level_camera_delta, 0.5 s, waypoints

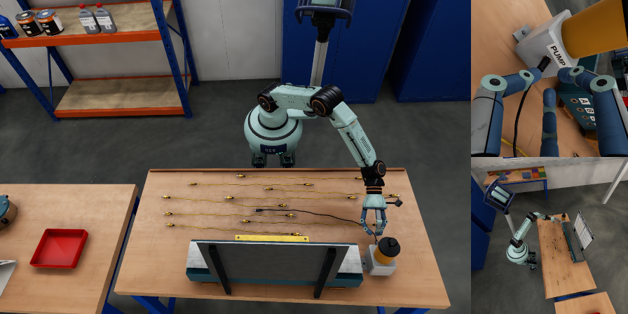R 445 1222 556, -8 47 -88, -88 -44 -15, 24, tips 0 -20 147, 17 10 147, -17 10 147. Base. Camera 1310, -8 78 62, 100 10 0

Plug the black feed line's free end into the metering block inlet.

R442469550505532495500t500500500i500500500m500500500 B500500500
